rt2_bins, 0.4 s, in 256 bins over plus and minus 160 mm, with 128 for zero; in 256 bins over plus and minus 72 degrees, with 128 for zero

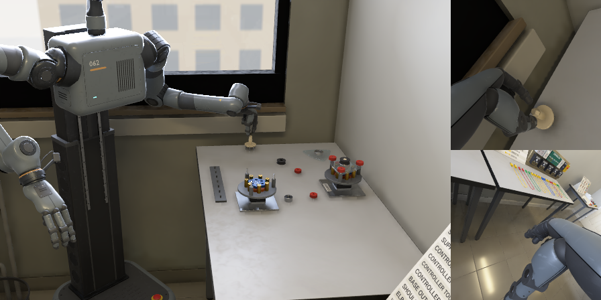R 442 -406 158, 0 0 -100, 100 0 0, 96, tips 17 -13 122, 29 106 123, 6 107 125, -18 107 121. L 185 627 85, 0 -1 -100, 37 -93 1, 11, tips 17 -27 124, 25 -65 125, 6 -43 74, -13 -40 66. Base. Camera 1541 -894 883, -64 65 -40, 71 71 1

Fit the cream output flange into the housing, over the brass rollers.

0 128 128 128 128 128 128 0 128 128 128 128 128 128 128 128 128 128 128 128 127 130 111 128 128 128 230 128 128 128 128 128 128 128 128 128 128 128 128 128 128 128
